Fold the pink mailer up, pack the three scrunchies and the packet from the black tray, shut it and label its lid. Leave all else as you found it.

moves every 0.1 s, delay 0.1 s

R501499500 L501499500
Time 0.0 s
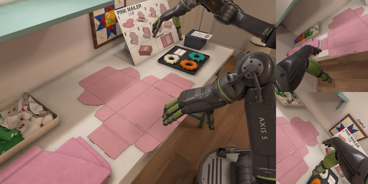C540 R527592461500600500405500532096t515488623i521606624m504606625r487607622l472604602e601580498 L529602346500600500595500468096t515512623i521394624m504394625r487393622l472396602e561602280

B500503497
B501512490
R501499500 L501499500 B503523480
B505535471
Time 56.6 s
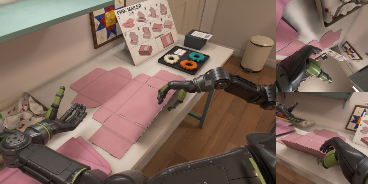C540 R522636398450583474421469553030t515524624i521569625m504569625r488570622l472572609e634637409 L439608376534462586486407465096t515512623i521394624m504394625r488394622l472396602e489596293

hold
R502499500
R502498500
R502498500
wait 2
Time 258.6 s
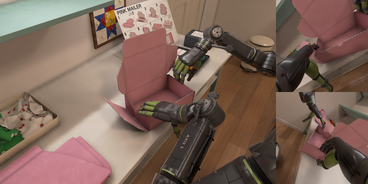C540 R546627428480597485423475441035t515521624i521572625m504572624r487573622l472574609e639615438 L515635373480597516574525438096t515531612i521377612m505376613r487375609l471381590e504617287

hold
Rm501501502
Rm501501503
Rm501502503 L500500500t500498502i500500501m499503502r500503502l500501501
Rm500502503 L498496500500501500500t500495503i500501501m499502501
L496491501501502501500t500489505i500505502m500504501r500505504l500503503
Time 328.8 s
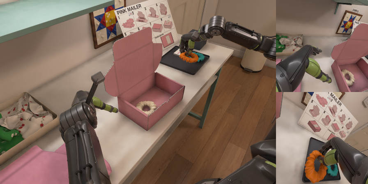C540 R553623480491599511441486579010t515531625i521557626m504556626r487550622l472551609e645602447 L464612375545567560580500440096t515512623i521396625m504394625r487394622l472396602e492577261

R478484456500495500500
R479491457500495500500
R479495457500495500500
R478495455500495500500e469505495
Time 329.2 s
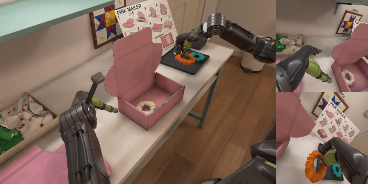C540 R543616461490599511435485575010t515531625i521557626m504556626r487550622l472551609e633604447 L464612375545566560580500440096t515512623i521396625m504394625r487394622l472396602e491577261

R478496456500495500500
R478497460500495501500
R478499464500495501500
R476500466501495501500
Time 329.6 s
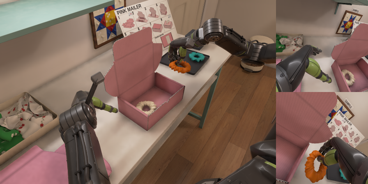C540 R533614443489599511430485570010t515531625i521557626m504556626r487550622l472551609e620606444 L464612375545566560580500440096t515512623i521396625m504394625r487394622l472396602e492577261

R473504468
R471508469500497501500
R472511473500497501500e475503486
R477513479
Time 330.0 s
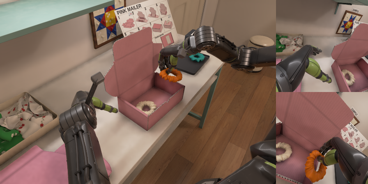C540 R521616428488599511426484565010t515531625i521557626m504556626r487550622l472551609e606609438 L464612375545566560580500440096t515512623i521396625m504394625r487394622l472396602e492577261

R486516489500498501500
R494519496
R499522500
R500524500
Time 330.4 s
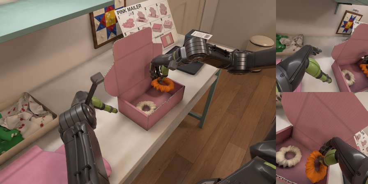C540 R514624423487599511424483563010t515531625i521557626m504556626r487550622l472551609e602611434 L464612375545566560580500440096t515512623i521396625m504394625r487394622l472396602e491577261

R501529501
R501531502
R502528502e509508497
R502522500501500500500
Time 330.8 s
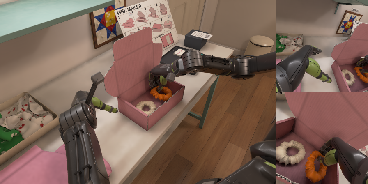C540 R513634423487599510424483563010t515531625i521557626m504556626r487550622l472551609e606616431 L464612375545566560580500440096t515512623i521396625m504394625r487394622l472396602e492577261

R501511500t500501499i500501500m500503500r500504500l499505500
R501503499t500496499i500508500m500510500r500510500l499512501
Rt500493499i500512499m500514499r500522501l500519500
Rt500493499i500511499r500516500l501514500
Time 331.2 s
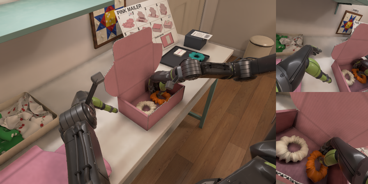C540 R513642423487598512424483563013t515530625i521559626m504558626r487552622l471554609e608617431 L464612375545566560580500440096t515512623i521396625m504394625r487394622l472396602e492577261

Rm500506500r500510499l501508499
Rt500498500i500502500l501504499
hold
hold
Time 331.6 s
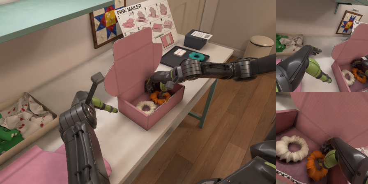C540 R513642423487598511424483563033t515523624i521571625m504570625r487571621l472571609e608618431 L464612375545566560580500440096t515512623i521396625m504394625r487394622l472396602e491577261

hold
hold
R501488500
R501477500l500501500
R503467499
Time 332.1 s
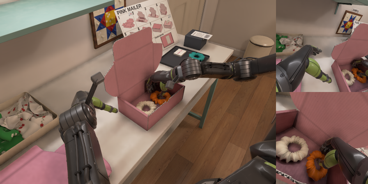C540 R513640423487598511424483563033t515523624i521570625m504570625r487571621l472573609e608617431 L464612375545566560580500440096t515512623i521396625m504394625r487394622l472396602e491577261

R504463499i500501500m500501500r500501500
R505466500e491486508
R507472501t500498500i500502500m500502500r500502500l500501500
R512481504499502500500i500501500
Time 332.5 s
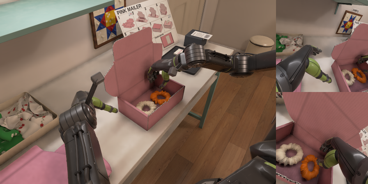C540 R514626422487598511424482563033t515523624i521571625m504571625r487572621l472574609e604612433 L464612375545566560580500440096t515512623i521396625m504394625r487394622l472396602e491577261

R517488509499504499500t500497500i500502500m500502500r500502500l500502500
R526491519499505499500
R535492528499505499500t500498500i500502500m500502500r500502500l500503500
R539494535499505499500
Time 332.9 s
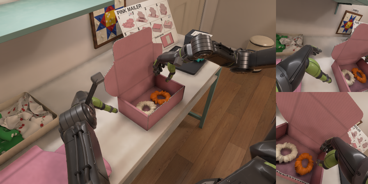C540 R522620427488599511427484567038t515520624i521573625m504573625r487574621l472575609e607610437 L464612375545566560580500440096t515512623i521396625m504394625r487394622l472396602e492577261

R538496539499505499500t500498500i500502500m500502500r500502500e540493517
R532499538499505499500t500499500i500501500m500501500
R526500537499504499500
R524500538500503499500
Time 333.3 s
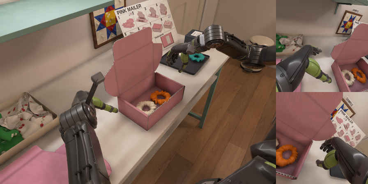C540 R536619441490599510432485572041t515519624i521575625m504575625r487576621l472577609e624608443 L464612375545566560580500440096t515512623i521396625m504394625r487394622l472396602e492577261

R523500541500503500500
R523501542500503500500
R522502542500504500500
R521502541e526488505
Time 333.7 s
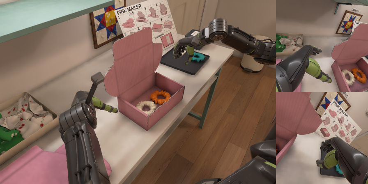C540 R547619460491599510436487575042t515519624i521575625m504575625r487576621l472577609e637605446 L464612375545566560580500440096t515512623i521396625m504394625r487394622l472396602e492577261

R520502540501503500500
R520502539501504500500
R519503538500503501500
R519505537500502501500
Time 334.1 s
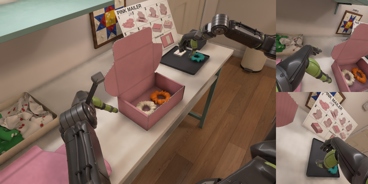C540 R554620475492599511439486578042t515519624i521575625m504575625r487576621l472577609e647600448 L464612375545566560580500440096t515512623i521396625m504394625r487394622l472396602e491577261

R520507538500502500500
R521510539500502500500
R522511540501502500500
R522513538501502500500
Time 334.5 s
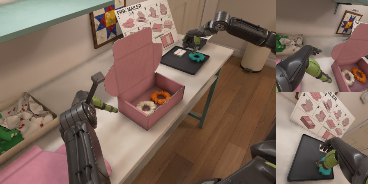C540 R564624494492599511442487580042t515519624i521575625m504575625r487576621l472577609e654597448 L464612375545566560580500440096t515512623i521396625m504394625r487394622l472396602e491577261

R519514534500502500500
R516514527500502500500e503497500
R511514519501502501500
R506515510
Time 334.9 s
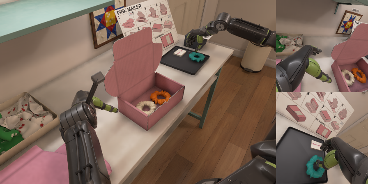C540 R571630508492599511444487582042t515519624i521575625m504575625r487576621l472577609e656596447 L464612375545567560580500440096t515512623i521396625m504394625r487394622l472396602e491577261

R502516503
R501517500
R501517500
R501514500
